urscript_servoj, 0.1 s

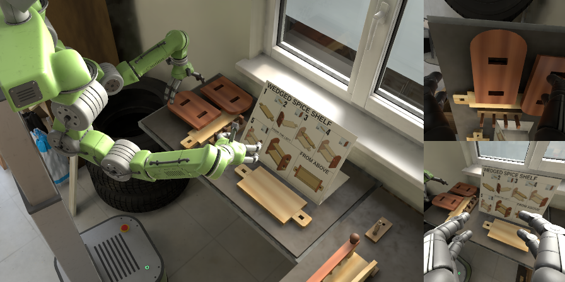R joints 53 -27 86 58 102 -128 71, 479 -388 1158, 69 44 -58, 53 -85 0, 83, tips 18 -50 147, 18 50 146, -18 50 146, -18 -50 146. L joints -2 22 13 74 57 -137 -112, 572 158 934, 1 -9 -100, 98 22 -1, 126, tips 18 91 135, 18 -91 135, -18 -91 135, -18 91 135. Torso joints 812. Base. Camera -65 -1138 2201, 34 58 -74, 85 -53 -3
servoj([0.9281, -0.4718, 1.5066, 1.0207, 1.7803, -2.2286, 1.2358]) # right
rq_move(86) # right
set_thumb([0.018, -0.050, 0.147]) # right
set_index([0.018, 0.050, 0.146]) # right
set_middle([-0.018, 0.050, 0.146]) # right
set_ring([-0.018, -0.050, 0.146]) # right
servoj([-0.0336, 0.3769, 0.2285, 1.2842, 0.9956, -2.3884, -1.9606]) # left
rq_move(0) # left
set_thumb([0.018, 0.091, 0.135]) # left
set_index([0.018, -0.091, 0.135]) # left
set_middle([-0.018, -0.091, 0.135]) # left
set_ring([-0.018, 0.091, 0.135]) # left
set_torso([0.812])
set_base([0.000, 0.000, 0.0000])

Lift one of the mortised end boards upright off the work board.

servoj([0.9275, -0.4701, 1.5056, 1.0192, 1.7801, -2.2278, 1.2357]) # right
set_index([0.018, 0.049, 0.146]) # right
set_middle([-0.018, 0.049, 0.146]) # right
set_ring([-0.018, -0.049, 0.146]) # right
servoj([-0.0624, 0.4353, 0.1096, 1.2071, 0.8229, -2.1361, -2.1194]) # left
